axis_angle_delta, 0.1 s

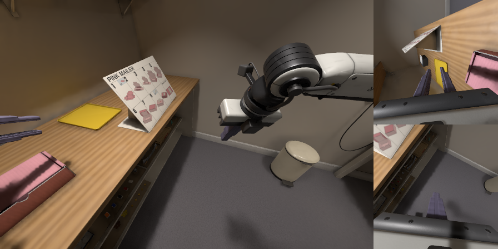R 438 -158 960, 38 8 -92, 0 -100 -9, 0. L 460 412 1028, 84 -21 -50, -48 12 -87, 30. Base. Head -5 40. Camera 153 -7 1260, 76 -6 -64, -8 -100 0

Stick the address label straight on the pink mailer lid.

right position: 0.1 0.0 -0.1; rotation: 0.05 1.00 0.04 0.2
left position: 0.1 0.0 -0.1; rotation: -0.07 0.96 -0.28 0.1
base: 5.3 0.0 0.0
head: 0.1 0.1
